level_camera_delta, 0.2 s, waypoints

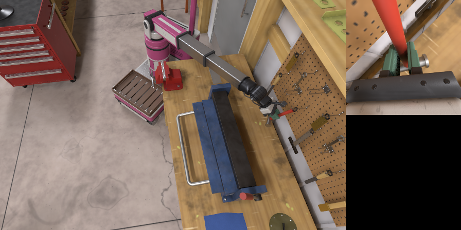R 574 1050 579, 68 61 -40, -50 -1 -87, 17. Camera 1168, -1 87 49, 100 1 0

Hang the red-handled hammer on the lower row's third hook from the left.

R519505492493495486483
